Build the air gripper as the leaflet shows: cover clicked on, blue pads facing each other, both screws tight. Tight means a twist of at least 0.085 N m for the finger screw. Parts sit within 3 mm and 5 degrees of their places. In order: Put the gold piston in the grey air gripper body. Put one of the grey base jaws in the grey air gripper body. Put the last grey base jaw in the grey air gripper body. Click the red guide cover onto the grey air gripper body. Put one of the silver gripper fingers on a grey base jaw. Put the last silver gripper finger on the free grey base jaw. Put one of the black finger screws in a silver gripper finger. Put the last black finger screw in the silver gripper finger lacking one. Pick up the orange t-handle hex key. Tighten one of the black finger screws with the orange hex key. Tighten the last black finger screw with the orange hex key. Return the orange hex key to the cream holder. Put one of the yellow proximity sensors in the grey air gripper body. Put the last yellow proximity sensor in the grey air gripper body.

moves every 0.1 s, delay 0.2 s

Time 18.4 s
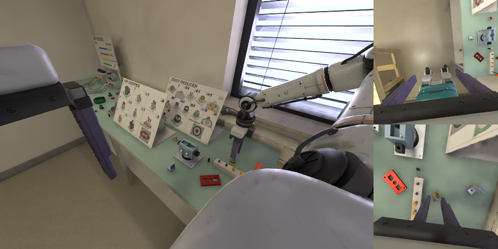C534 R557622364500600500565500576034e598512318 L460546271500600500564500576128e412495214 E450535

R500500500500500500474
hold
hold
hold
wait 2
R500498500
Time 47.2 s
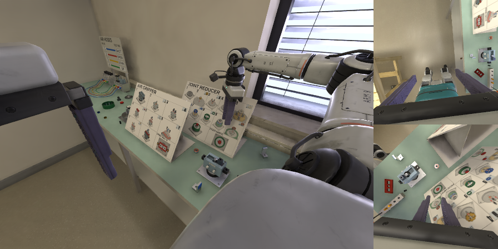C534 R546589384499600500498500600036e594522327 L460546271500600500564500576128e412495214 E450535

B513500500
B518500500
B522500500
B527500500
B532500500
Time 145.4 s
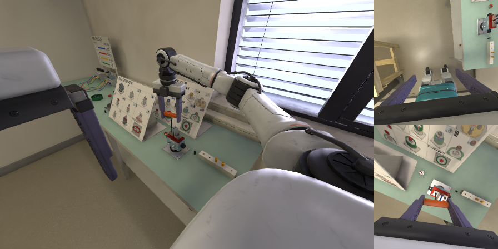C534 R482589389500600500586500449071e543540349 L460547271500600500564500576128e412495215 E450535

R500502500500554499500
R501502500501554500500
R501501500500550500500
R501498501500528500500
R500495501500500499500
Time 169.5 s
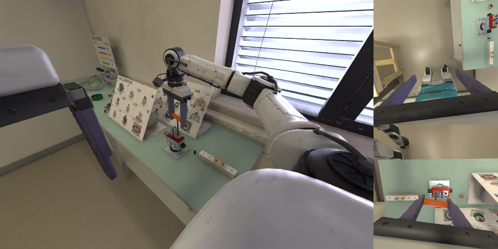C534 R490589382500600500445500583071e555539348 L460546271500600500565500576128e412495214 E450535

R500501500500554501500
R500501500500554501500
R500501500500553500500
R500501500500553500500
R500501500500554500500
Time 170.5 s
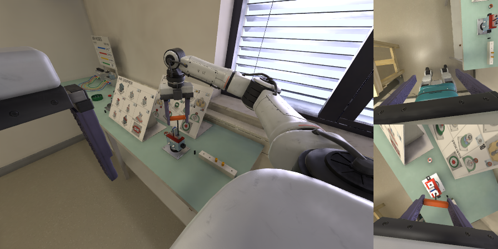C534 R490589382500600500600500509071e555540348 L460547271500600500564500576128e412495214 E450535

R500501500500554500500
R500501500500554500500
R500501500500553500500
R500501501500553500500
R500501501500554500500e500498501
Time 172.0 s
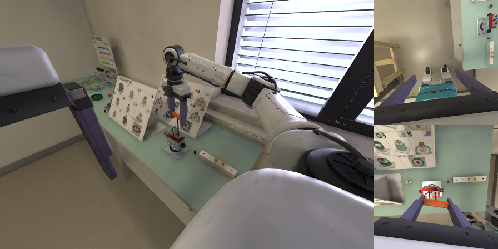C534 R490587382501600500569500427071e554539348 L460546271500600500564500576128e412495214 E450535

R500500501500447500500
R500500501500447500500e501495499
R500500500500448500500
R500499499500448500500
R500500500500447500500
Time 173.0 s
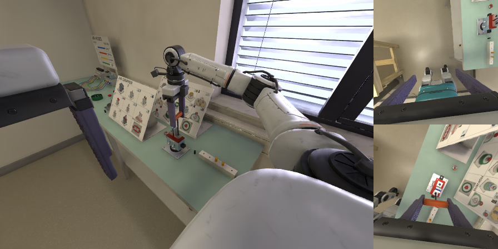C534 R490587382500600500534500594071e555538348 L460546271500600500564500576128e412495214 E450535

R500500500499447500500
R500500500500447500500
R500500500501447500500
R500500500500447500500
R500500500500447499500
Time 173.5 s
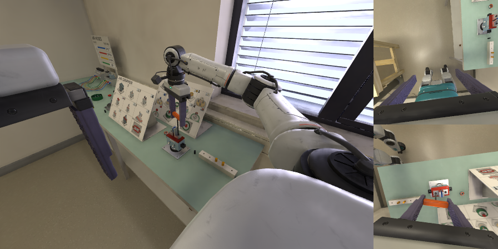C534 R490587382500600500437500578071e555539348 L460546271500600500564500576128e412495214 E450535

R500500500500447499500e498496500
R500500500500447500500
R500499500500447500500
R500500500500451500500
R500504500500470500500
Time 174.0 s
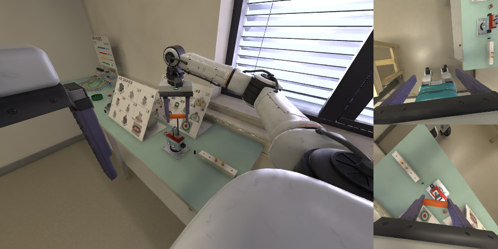C534 R490587382500600500401500487071e555538348 L460546271500600500564500576128e412495214 E450535

R500507500500490500500
hold
R500501500
hold
hold
R500501500500523500500
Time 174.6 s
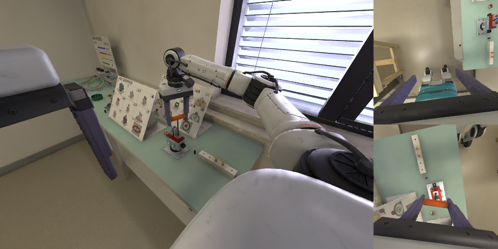C534 R490589382500600500412500452071e555539348 L460546271500600500564500576128e412495214 E450535

R500501500500546500500
R500501500500553500500
R500501500500553500500
R500501500500553500500
R500501500500554500500e501497499
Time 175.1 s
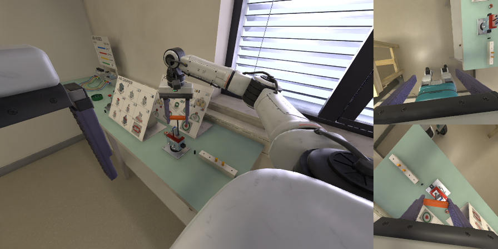C534 R490589382500600500401500516071e555539348 L460546271500600500564500576128e412495214 E450535

R500501500500554500500
R500501500500554501500
R500501500500554501500
R500501500500553500500
R500501500500553500500
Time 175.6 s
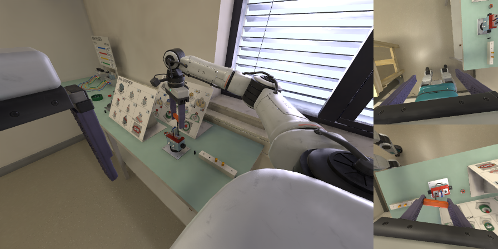C534 R490589382500600500463500593071e555539348 L460547271500600500564500576128e412495215 E450535

R500501500500554500500
R500501500500554501500
R500501500500553501500
R500501500500553500500
R500501500500554500500e500499501
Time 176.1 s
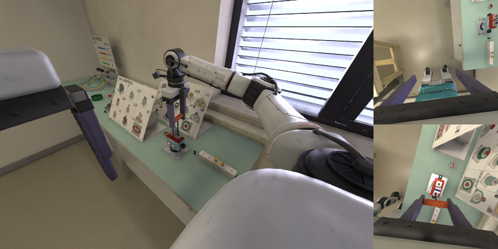C534 R490589382500600500561500579071e555540348 L460547271500600500564500576128e412495214 E450535

R500501500500554500500
R500501500500554500500
R500501501500554500500
R500501500500553500500
R500501500500553500500
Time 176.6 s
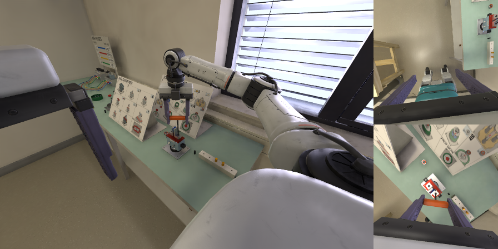C534 R490589382500600500599500488071e555540348 L460546271500600500564500576128e412495214 E450535

R500501500500554500500e501498501
R500501500500554500500
R500501500500554500500
R500501501500554500500
R500500501500549500500
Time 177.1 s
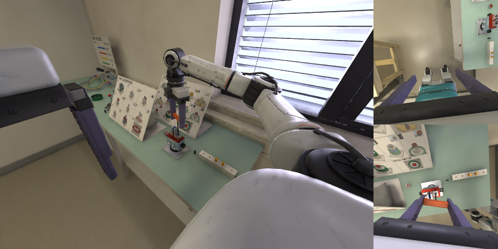C534 R490589382500600500541500409071e555539348 L460546271500600500564500576128e412495214 E450535

R500497500500526500500
R500494500500500500500
R500494500500474500500
R500497500500455500500
R500499500500448500500
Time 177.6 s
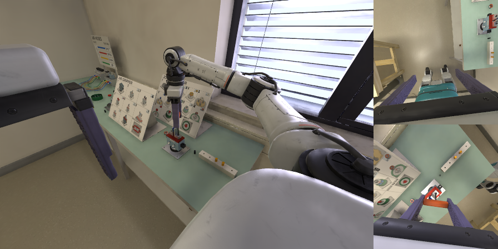C534 R490588382500600500497500400071e554540348 L460546271500600500564500576128e412495214 E450535

R500500500500448500500
R500500500500448500500
R500500500501447500500
R500500500501447500500e502497501
R500500500500447500500
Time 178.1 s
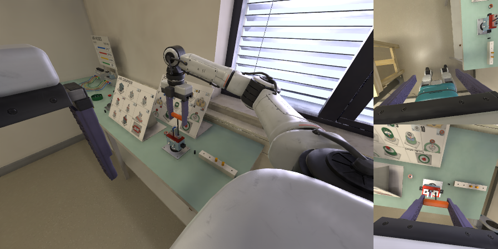C534 R490587382500600500582500442071e554540348 L460546271500600500564500576128e412495214 E450535

R500500500500447500500
R500500500500447500500
R500500501500447500500
R500500500500447500500
R500500500500447500500
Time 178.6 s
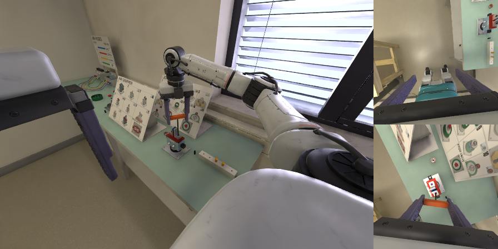C534 R490588382500600500592500540071e555539348 L460547271500600500564500576128e412495214 E450535

R500500500500447500500
R500500500500448499500
R500500500500447499500
R500500500500447500500e499495500
R500500500500447500500
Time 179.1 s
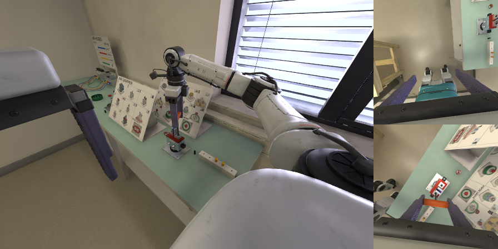C534 R490588382500600500514500599071e555540348 L460547271500600500564500576128e412495214 E450535

R500499500499447500500
R500500500499447500500
R500500500500447500500
R500500500500447500500
R500500500500448499500
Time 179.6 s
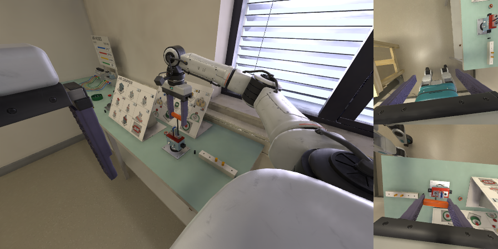C534 R490587382500600499423500564071e555538348 L460546271500600500564500576128e412495214 E450535

R500500500500447500500
R500500500500447500500
R500500500500451500500
R500503499500470500500
R500506500500490500500
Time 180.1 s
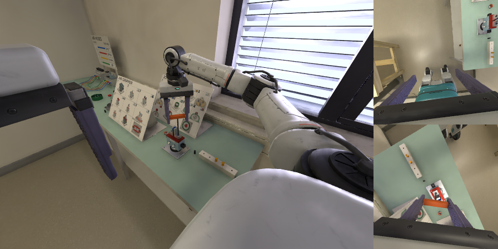C534 R490587382500600500405500469071e554538348 L460546271500600500564500576128e412495214 E450535

R500505500
R500502500500500500500
hold
hold
R500501500500522500500
R500501500500544500500
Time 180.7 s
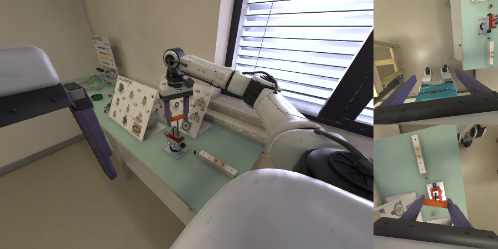C534 R490589382500600500412500452071e555539348 L460546271500600500564500576128e412495214 E450535

R500501500500551500500e501497499
R500501500500552500500
R500501500500552500500
R500501500500552500500
R500501500500552500500
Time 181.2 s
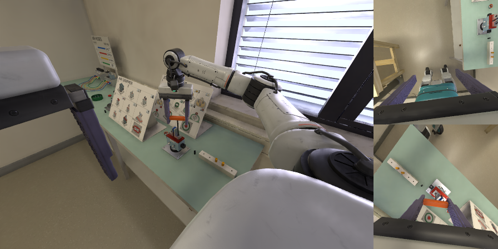C534 R490589382500600500403500523071e555539348 L460547271500600500564500576128e412495214 E450535

R500501500500552501500
R500501500500552501500
R500501500500552500500
R500501500500552500500
R500501500500552500500
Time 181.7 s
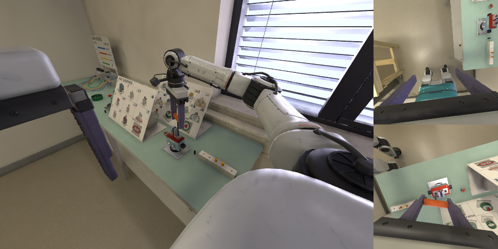C534 R490589382500600500467500594071e555540348 L460547271500600500564500576128e412495215 E450535

R500501500500551501500e501499501
R500501500500551500500
R500501500500552500500
R500501500500552500500
R500501500500552500500
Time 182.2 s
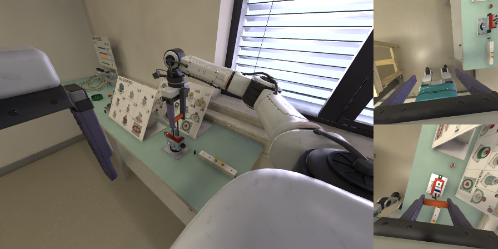C534 R490589382500600500561500579071e555540348 L459547271500600500564500576128e412495214 E450535

R500501500500552500500
R500501500500552500500e501499501
R500501500500552500500
R500501500500552500500
R500501500500552500500
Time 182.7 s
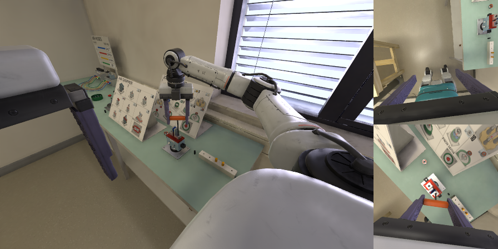C534 R490589382500600500600500491071e555540348 L460546271500600500564500576128e412495214 E450535

R500501500500552500500
R500501500500550500500
R500501500500542500500
R500501500500531500500
R500501500500521500500
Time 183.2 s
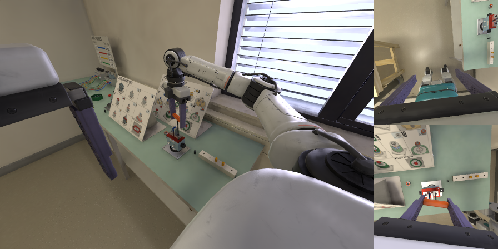C534 R490589382500600500548500412071e555540348 L460546271500600500564500576128e412495214 E450535

R500501500500513500500
Re500497501
R500501501500502500500
hold
hold
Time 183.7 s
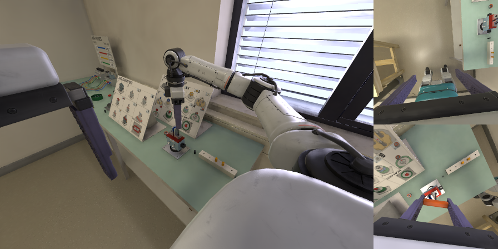C534 R490589382500600500514500401071e555540348 L460546271500600500564500576128e412495214 E450535

R500500500500492500500
R500497500500484500500
R500487500500488500500
R500476500
R501471499500506500500
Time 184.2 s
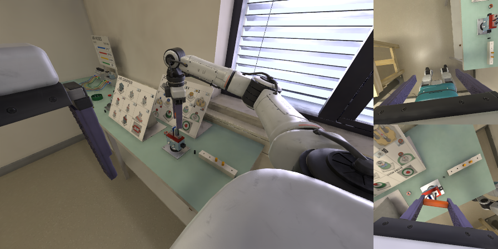C534 R490589382500600500526500403071e555539347 L460546271500600500564500576128e412495214 E450535

R504472498500509499500e499487499
R517486490500492499500e519490496
R531503481500472500500
R538510478500462500500
R539511478499458500500
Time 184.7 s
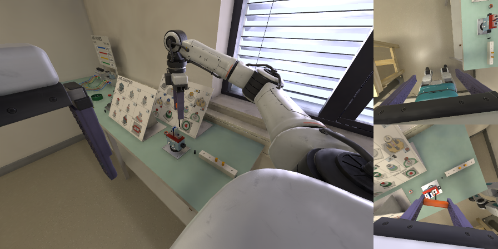C534 R494577380501600500529500404071e557534347 L460546271500600500565500576128e412495214 E450535

R538511477498458499500
R538511477499458499500
R538512477499458500500
R538513477499458500500
R538513478499458500500
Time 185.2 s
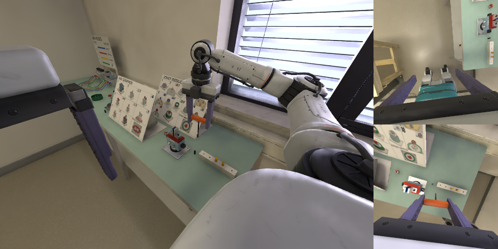C534 R515583367500600501588500452071e581538339 L460546271500600500564500576128e412495214 E450535

R537513478499458500500
R537513477500458499500e533501467
R537513478500459499500e532504464
R534514480499462500500
R529516483499467500500
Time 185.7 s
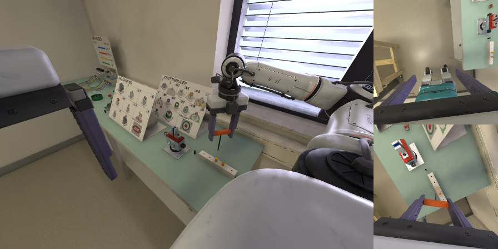C534 R536590355500600501595500531071e602537321 L459546271500600500564500576128e412495214 E450535

R520518488499477499500
R511520493500487499500
R505522497500494500500
R502522500
R500520500e500501500
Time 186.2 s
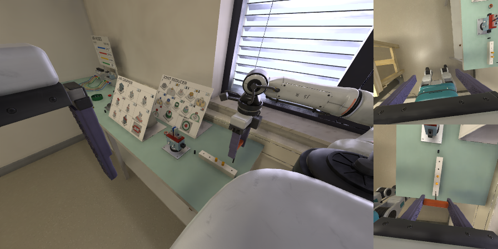C534 R549599347500600500567500574071e612537306 L460546271500600500564500576128e412495214 E450535

R500517500e500503500
R499510500
hold
R500500500
hold
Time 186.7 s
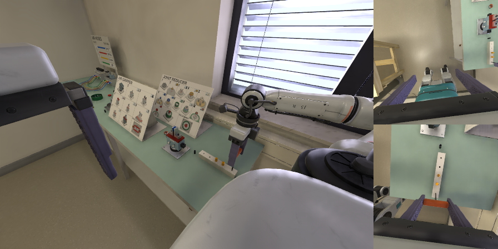C534 R550609346500600500566500575071e612537305 L460546271500600500564500576128e412495214 E450535

hold
R501501500
R501502499
R500504499
R500505500
R500503500
R500501500
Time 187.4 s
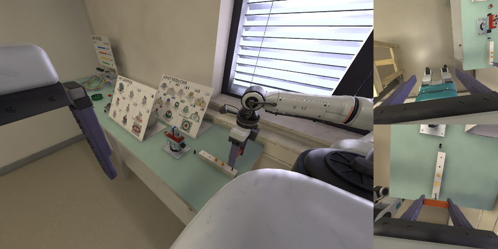C534 R550610346500600500566500575071e613537305 L460546271500600500564500576128e412495214 E450535

hold
hold
R500506500
R500512500
R500511500
R500507500
